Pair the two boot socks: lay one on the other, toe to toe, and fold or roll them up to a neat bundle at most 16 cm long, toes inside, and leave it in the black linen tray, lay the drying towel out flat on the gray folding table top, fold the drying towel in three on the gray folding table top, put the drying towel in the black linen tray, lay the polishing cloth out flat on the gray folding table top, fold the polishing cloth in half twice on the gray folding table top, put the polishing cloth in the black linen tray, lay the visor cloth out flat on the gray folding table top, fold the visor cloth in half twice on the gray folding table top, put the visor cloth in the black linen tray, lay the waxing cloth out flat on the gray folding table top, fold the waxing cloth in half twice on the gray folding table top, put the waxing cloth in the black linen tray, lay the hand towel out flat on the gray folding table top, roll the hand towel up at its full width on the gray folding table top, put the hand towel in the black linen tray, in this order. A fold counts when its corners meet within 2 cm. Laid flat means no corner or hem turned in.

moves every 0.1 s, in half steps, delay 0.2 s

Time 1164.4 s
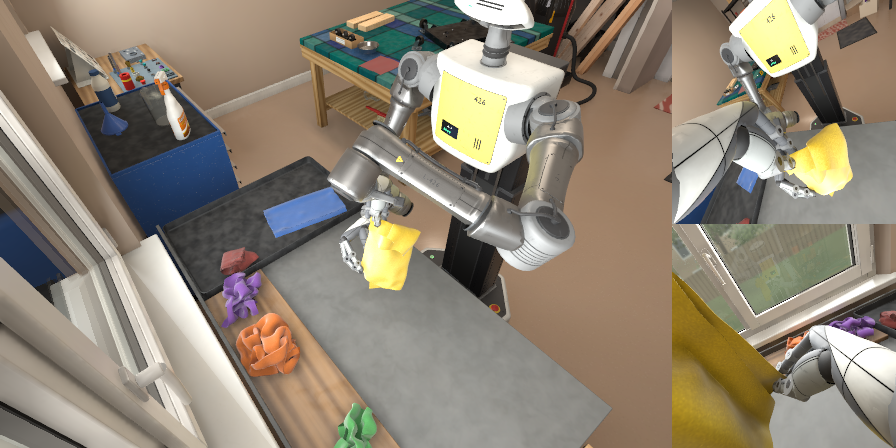C547 R503715410517552416402500480000t517540635i526554636m506554636r489552632e520731537 L513663408500600502463502407000t517461635i527447635m507444637r489448632e580638366

Rt502513495i498492497m500494497 Lt503476491
Rt502515495i497491497 Lt503476491
Rt502515495m500494497 Lt503476491
Rt502515495 Lt503476491
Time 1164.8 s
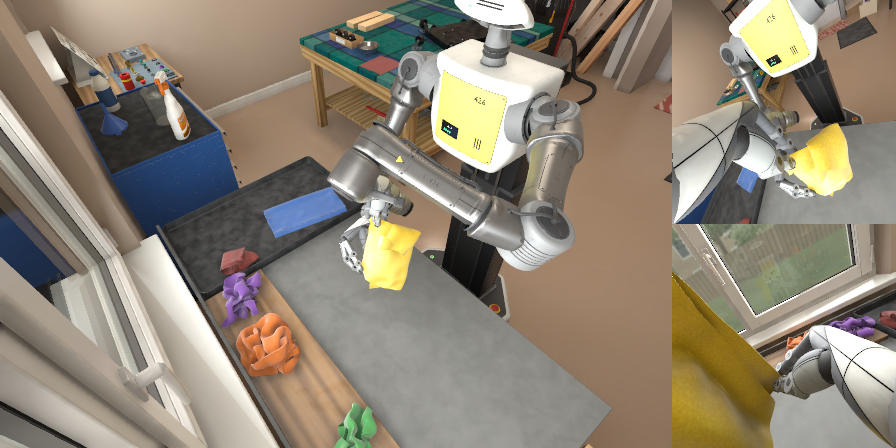C547 R503715410517552416402500480000t517541636i526554636m506554637r489551631e520731537 L513663408500600502463502407000t517461635i527447635m507444637r489448632e580638366

Rt502515495 Lt503476491
Rt502516495 Lt503476491
Rt502516495 Lt503476491
Rt502516495 Lt503476491
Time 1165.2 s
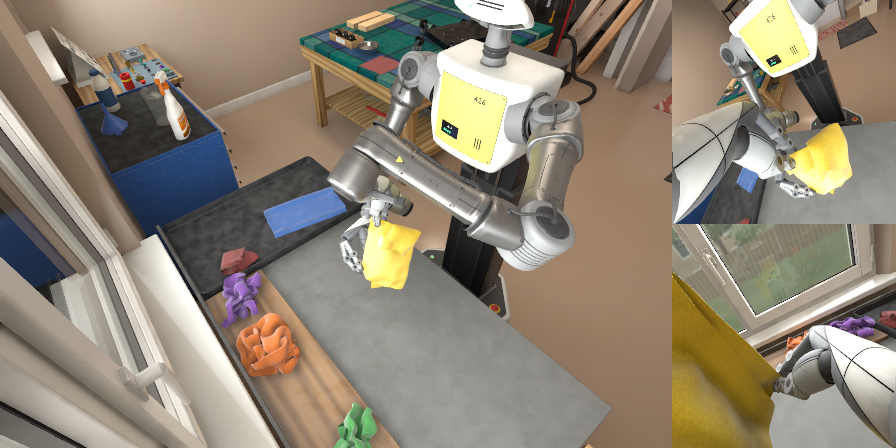C547 R503715410517552416402500480000t517541636i525554636m507553636r489551631e520731537 L513663408500600502463502407000t517461635i527447635m507444637r489448632e580638366

Rt502516495 Lt503476491
Rt502515495 Lt503476491
Rt502516495i498492497 Lt503476491
Rt503522492i497489495m499492496 Lt503476491
Rt503525491i497487495 Lt503476491
Rt503525490 Lt503476491
Rt503525490 Lt503476491
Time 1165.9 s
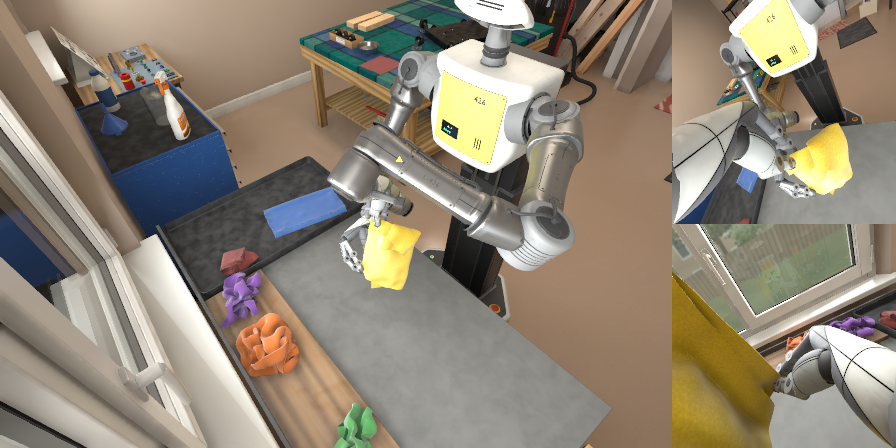C547 R503715410517552416402500480000t517541635i525554636m507553636r489551631e520731537 L513663408500600502463502407000t517461635i527447635m507444637r489448632e580638366

Rt503524490 Lt503476491
Rt503524491 Lt503476491
Rt503524491 Lt503476491
Rt503524491 Lt503476491
R498496506502498501500t503524491 Lt503476491
R492486514506496502500t503524491 L502502501t503476491e500488500
R486476524512494504500t503524490 L502504501t503476491
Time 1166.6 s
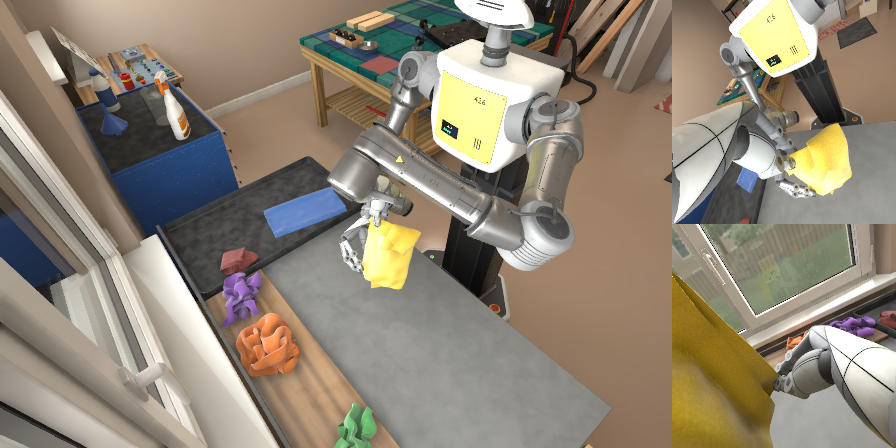C547 R503715411517552417402500480000t517543635i527554636m507553637r489551631e520731537 L513663408500600502463502407000t517461635i527447635m507444637r489448632e580638366

R480462532521490505500t503524490e469486503 L502506501t503476491e503486500
R474456538527486507500t503524490e413458498 L500510500t503476491
R474452538527486507500t503524491 L502510497t503476491e500498500
R472454537527486507500t503524491 L500514497t503476491
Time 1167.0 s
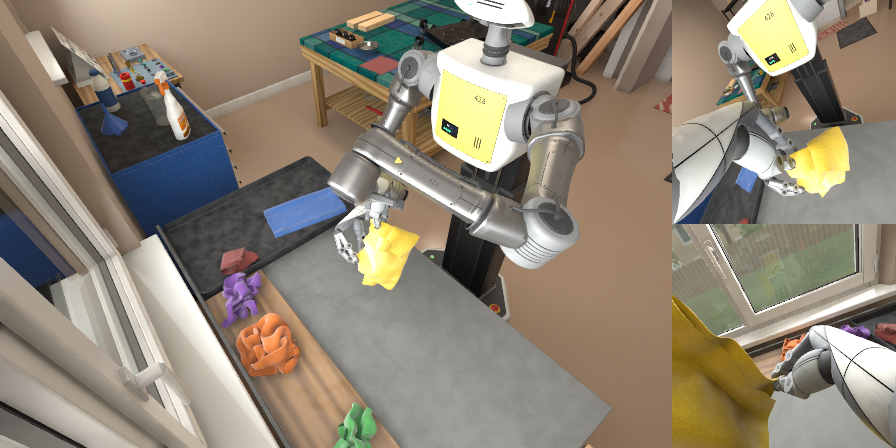C547 R499710416520562424403500474000t517543635i527554636m507553637r489551631e514727538 L513664408500600502463502407000t517461635i527447635m507444637r489448632e581636366

R477452533527486507500t503524491 L500512497t503476491
R481450531528486509500t503524491 L501512498t503476491
R482450529528488512500t503524490e430432485 L503512500500498500500t503476491
R482450529528488512500t503524490 L503514500500496500500t503476491
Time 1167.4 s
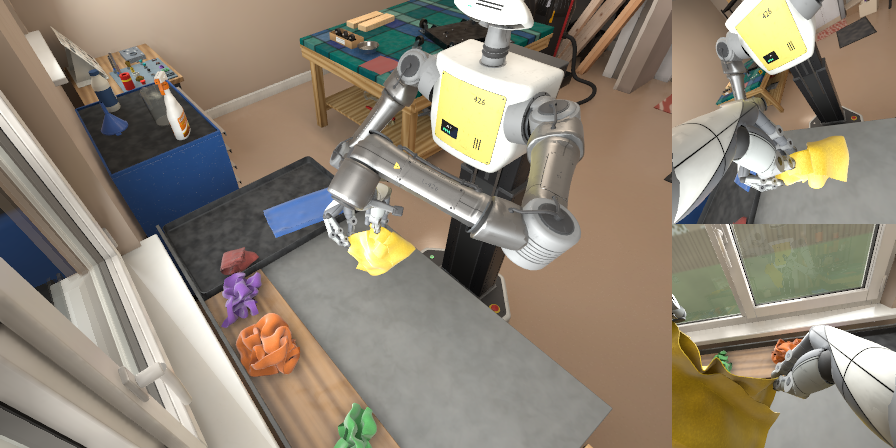C547 R494701424523576439406501465000t517543635i527554636m507554637r489551631e496716538 L513668407500600502463502407000t517461635i527447635m507444637r489448632e582636366

R483452527528488512500t503523490 L501514498t503476491
R486452527526488511500t503523491 L502514497499496502500t503476491
R488452524525488513500t503523491 L502514497t503476491
R492450519527488514500t503523491e451424476 L501514498500496500500t503476491
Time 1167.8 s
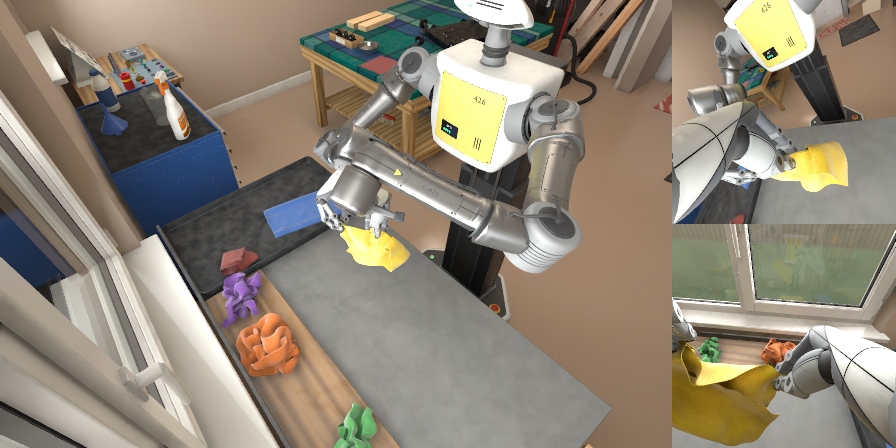C547 R490692430520588457410500457000t517543635i527554636m507553637r489551631e483702534 L513671406500600502465502406000t517461635i527447635m507444637r489448632e582638365

R492448514528488512500t503523491e447408478 L500516500t503476491
R492446511526490511500t503523491e447394482 L500520500500496500500t503476491
R495442511525490513500t503523491e452388481 L500522503500494500500t503476491
R496440509526490516500t503523491e459384481 L499522504500490500500t503476491
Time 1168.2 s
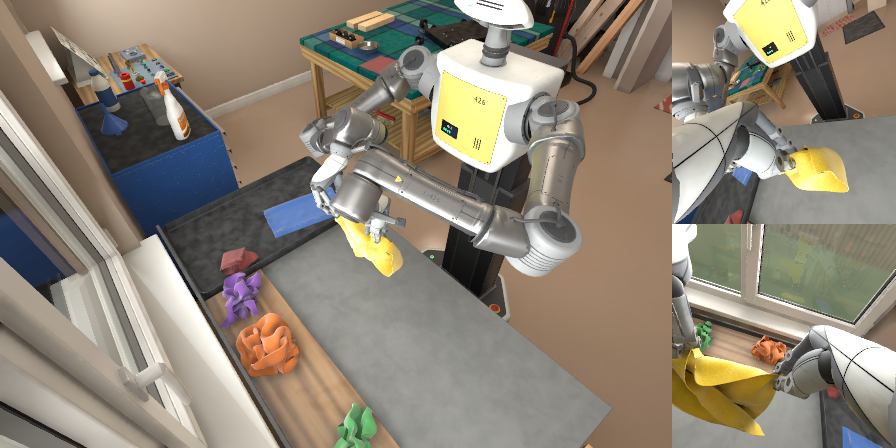C547 R487683435514596477414500449000t517544635i527554636m507553637r489551631e473687529 L513674405499600502467502406000t517461635i527447635m507444637r489448632e583640365

R498440506526490516500t503523491e465376483 L499524509500490500500t503476491
R499442504522490513500t503523491e474376489 L499526509499492502500t503476491
R502452504516492511500t503523491e484396491 L499524509499494502500t503476491
R502464504511496508500t503523491e491424499 L498514506500494500500t503476491
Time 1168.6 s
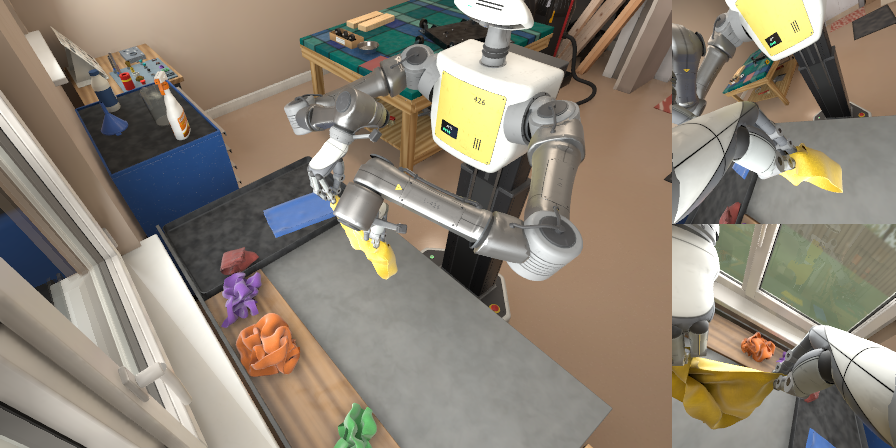C547 R486671437504600495417500444000t517544635i527554636m507554637r489551631e464662525 L512680406500600502474502404000t517461635i527447635m507444637r489448632e584643364

R500482503505498503500t503522491 L499506504t503476491
Rt502522491 Lt503476491
Rt502522491 Lt503476491
Rt502522491 Lt503476491
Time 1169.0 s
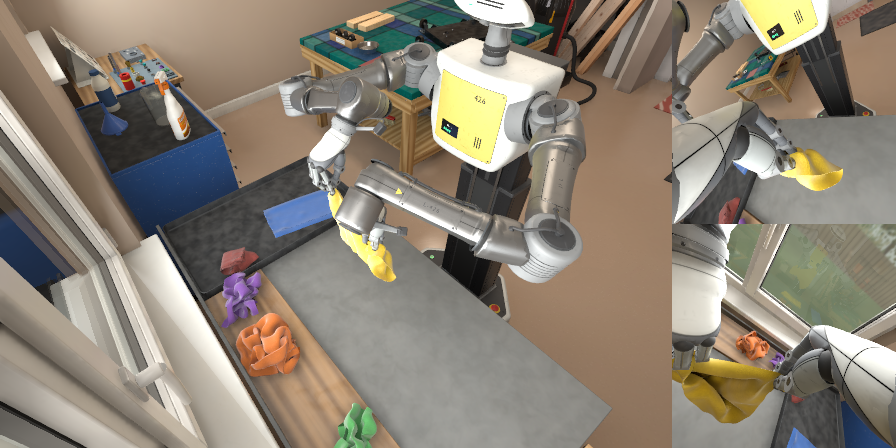C547 R486666438499600503419501441000t517544635i527555636m507554637r489551631e462645524 L512683407499600502477502403000t517461635i527447635m507444637r489448632e585645364

Rt502522491 Lt503476491
Rt502522491 Lt502481493i496508497m499505497r500497500
Rt502522491 Lt500497497i499495500m499492498r500488501
Rt502522491 Lt498514499i499478501m499482499r500476502
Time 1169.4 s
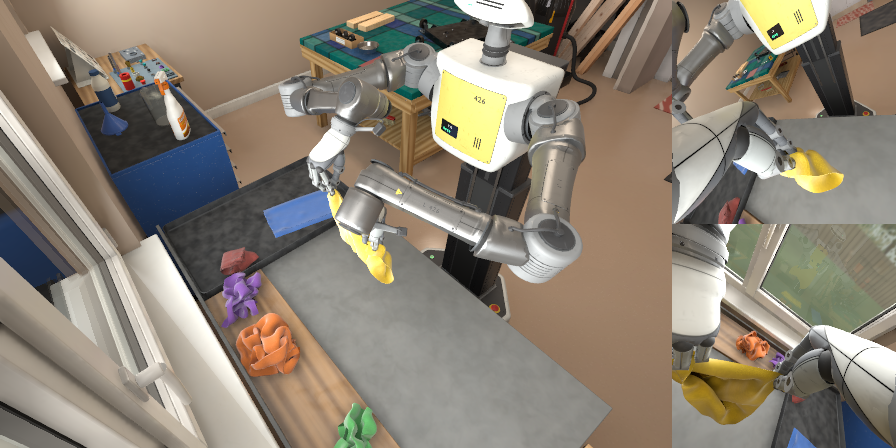C547 R485666438499600502419501441000t517544635i527555636m507554637r489551631e462645524 L511683407499600502477502403000t517461635i527447635m507444637r489448632e585645364

Rt502522491 Lt497519499i499476500m500477500r500475501
Rt502522491 Lt497520501m500481500r500485499
Rt502522491 Lt498510500i498489499m500491500r500491498
Rt502522491 Lt500503500
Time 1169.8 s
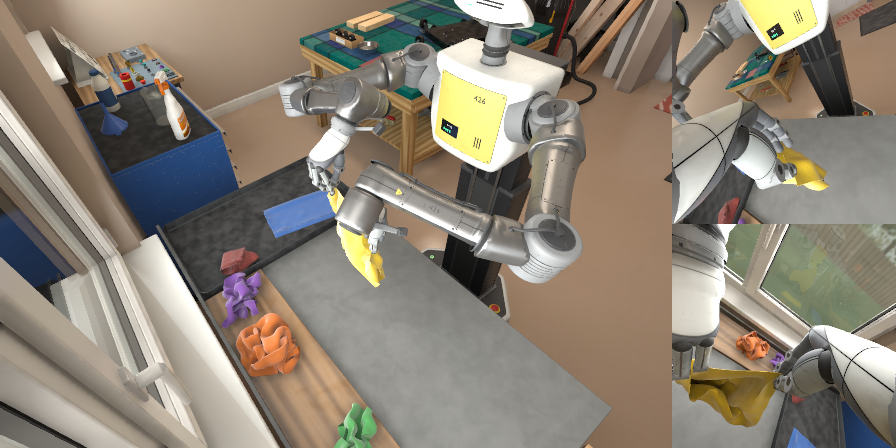C547 R485666438499600502419500441000t517544635i527555636m507553637r489551631e462645524 L512683407499600502477502403033t515474634i526426636m507424636r489424633e585645364

Rt502522491
Rt502522491
Rt502522491
Rt502522491
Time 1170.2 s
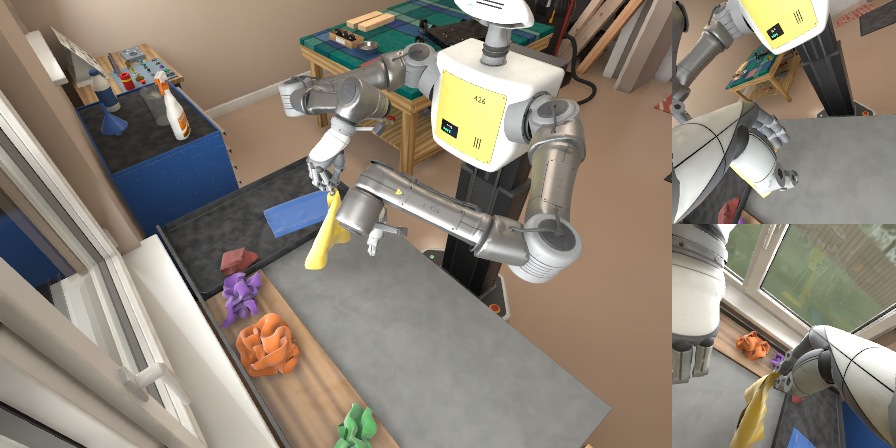C547 R485666438499600502419501441000t517544635i527555636m507553637r489551631e462645524 L512683407499600502477502403045t514480634i524418635m506418636r489418631e585645364

Rt502522491
Rt502522491
Rt502522491
Rt502522491
